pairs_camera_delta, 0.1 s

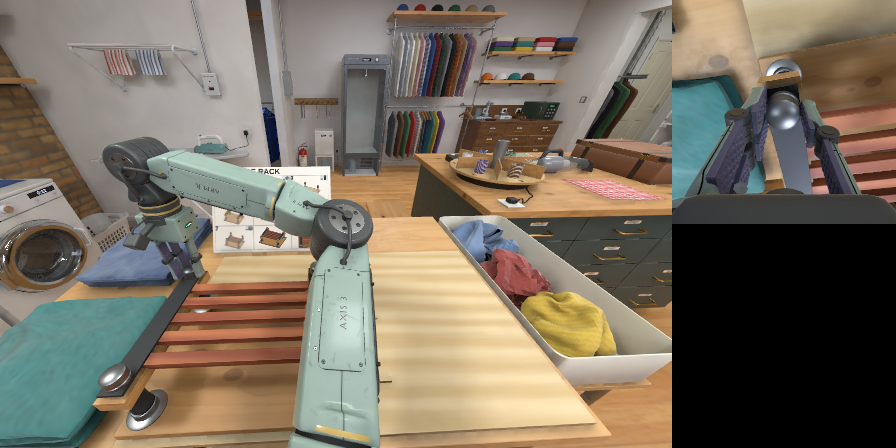R -334 101 511, 0 85 52, 99 7 -11, 31. Base. Camera 510, 0 -85 -52

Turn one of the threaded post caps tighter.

position x=+0 y=+0 z=+0 rotation rx=+0.0 ry=+0.1 rz=+0.0 grip=-31 | base forward=+0 left=+0 turn_left=+0.0
